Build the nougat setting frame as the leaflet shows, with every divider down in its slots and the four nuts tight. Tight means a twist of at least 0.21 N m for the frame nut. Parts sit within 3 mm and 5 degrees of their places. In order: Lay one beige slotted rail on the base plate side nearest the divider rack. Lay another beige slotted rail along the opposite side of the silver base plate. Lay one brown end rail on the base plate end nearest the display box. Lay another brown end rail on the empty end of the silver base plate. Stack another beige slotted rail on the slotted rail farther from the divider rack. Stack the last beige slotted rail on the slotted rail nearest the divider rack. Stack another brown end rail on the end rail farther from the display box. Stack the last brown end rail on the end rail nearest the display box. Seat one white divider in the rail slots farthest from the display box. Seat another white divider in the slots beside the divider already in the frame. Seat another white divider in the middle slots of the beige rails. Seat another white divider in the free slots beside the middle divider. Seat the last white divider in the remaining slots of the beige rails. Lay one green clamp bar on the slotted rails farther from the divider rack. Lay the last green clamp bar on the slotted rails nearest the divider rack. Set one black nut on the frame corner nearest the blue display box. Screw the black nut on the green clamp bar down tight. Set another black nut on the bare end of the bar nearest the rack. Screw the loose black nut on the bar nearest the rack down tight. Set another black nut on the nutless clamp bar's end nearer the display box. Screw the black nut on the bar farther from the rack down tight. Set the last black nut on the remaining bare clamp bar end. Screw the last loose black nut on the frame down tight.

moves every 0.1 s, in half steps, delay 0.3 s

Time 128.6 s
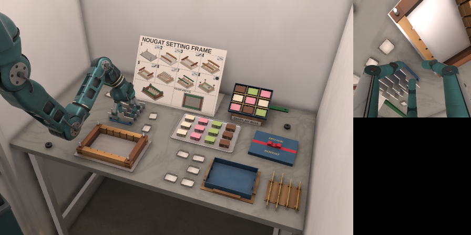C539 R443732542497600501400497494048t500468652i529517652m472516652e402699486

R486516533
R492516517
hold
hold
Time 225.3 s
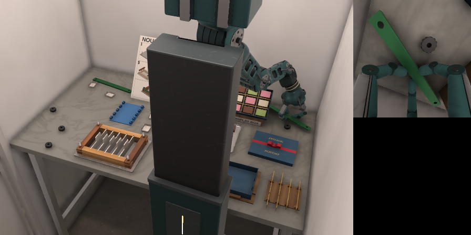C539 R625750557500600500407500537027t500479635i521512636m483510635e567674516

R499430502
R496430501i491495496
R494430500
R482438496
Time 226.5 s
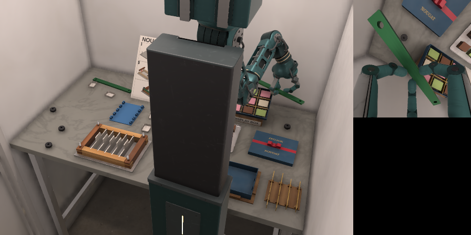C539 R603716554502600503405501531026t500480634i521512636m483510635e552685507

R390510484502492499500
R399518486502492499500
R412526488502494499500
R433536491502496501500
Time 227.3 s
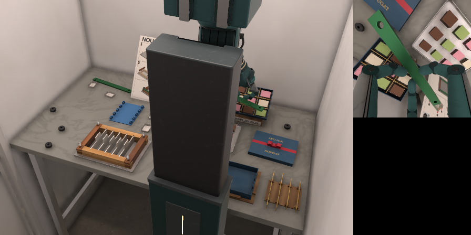C539 R564723548504600507402502522026t500480634i521512636m483510635e533694489

R500506500500498500500
hold
hold
hold
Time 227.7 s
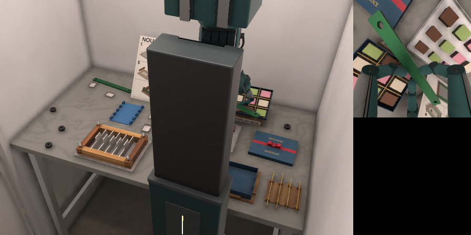C539 R562728548503600507402502521026t500480634i521512636m483510635e532695487

B497500497
B491500489
B484500479
B477501470
R500496492 B469501461
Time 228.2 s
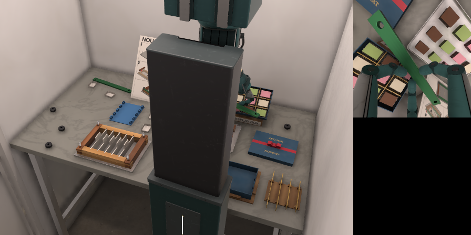C539 R563728547503600507402502521026t500480634i521512636m483510635e532695485

B463502454
R499498496 B457502446
R499498498500502500500 B452503440
B447503434
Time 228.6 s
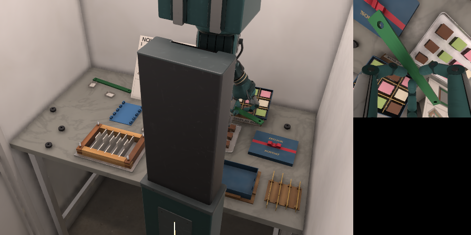C539 R567728532504600507405501531026t500480634i521512636m483510635e530695472

B443504429
B439504424
B437505421
B435505420
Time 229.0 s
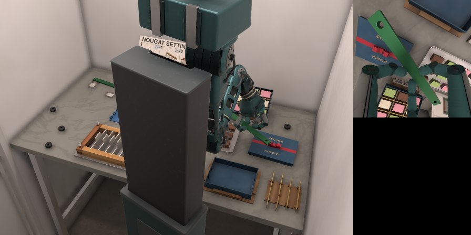C539 R571728504505600506413501549026t500480634i521512636m483510635e522695451

B435505420
R499500501 B435505420
B436505420
B437505422
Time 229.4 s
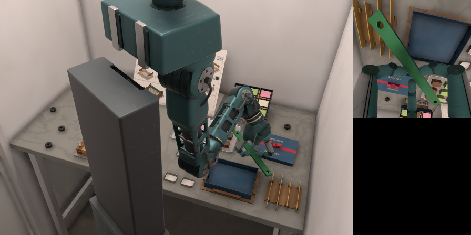C539 R567728466506600505427501568026t500480634i521512636m483510635e507695427

B440505426
B444504431
B448504437
B452503442
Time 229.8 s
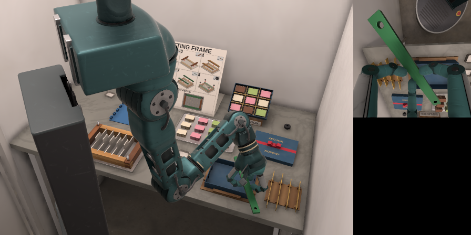C539 R555728431507600503446501584026t500480634i521512636m483510635e488695407

B458503449
R501500503 B465502456
B471502465
R503500503 B478501474
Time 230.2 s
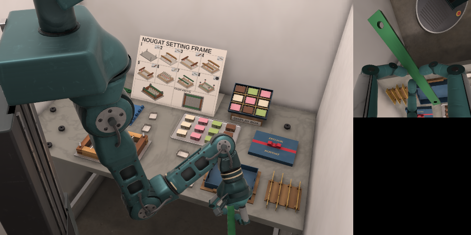C539 R539728406508600502463501593026t500480634i521512636m483510635e470695396

R503500503 B485501483
B493501491
R503502503 B498501498
B500501505
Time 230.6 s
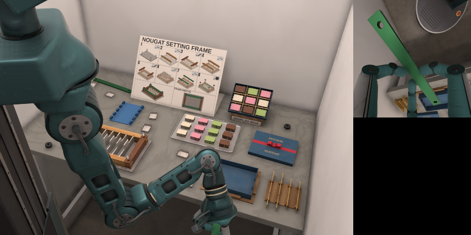C539 R528728394508600501472501596026t500480634i521512636m483510635e460695392

B500501513
B500501522
R498498501500498500500 B500501530
B500501537
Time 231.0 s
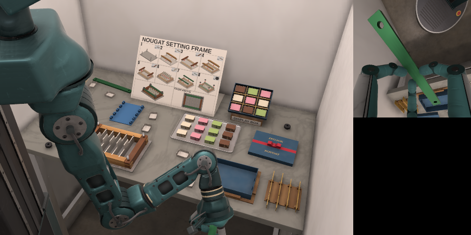C539 R528728395508600501471501596026t500480634i521512636m483510635e459695392

B500501544
B500501551
B500501557
B500501562
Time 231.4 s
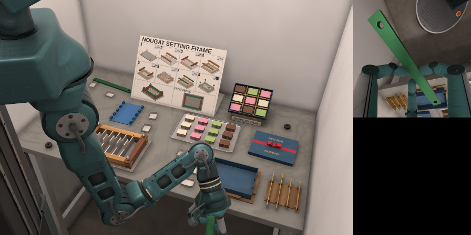C539 R526728405508600502461501592026t500480634i521512636m483510635e459695396

B500501567
B499501572
B499501576
R499498502 B499501579
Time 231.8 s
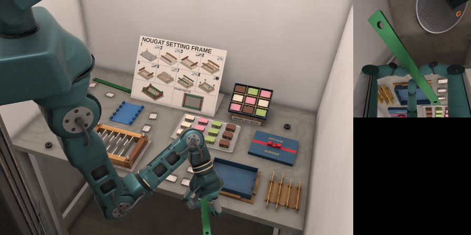C539 R521728423507600503446501584026t500480634i521512636m483510635e456695402

B500501581
B499501583
B499501584
B499501585
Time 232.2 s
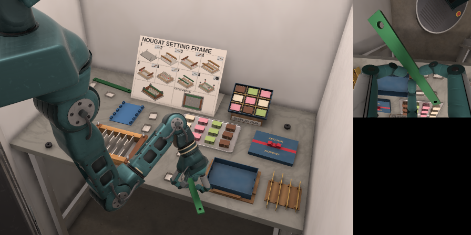C539 R510728444506600504428501569026t500480634i521512636m483510635e452695409

B499501584
B499501583
B499501581
B499501578
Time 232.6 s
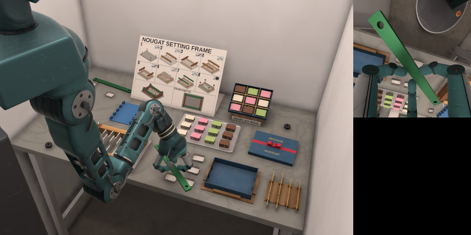C539 R493728463505600506413501549026t500480634i521512636m483510635e445695414

B499501575
B499502571
B499502567
B498502561
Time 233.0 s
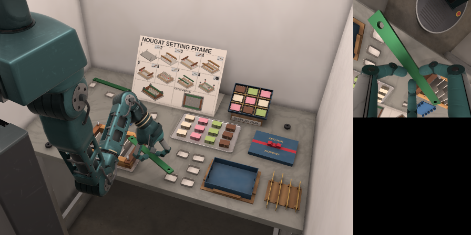C539 R472728477503600507404502527026t500480634i521512636m483510635e438695418

R502500500 B498502556
B499502550
B499502544
B499502536
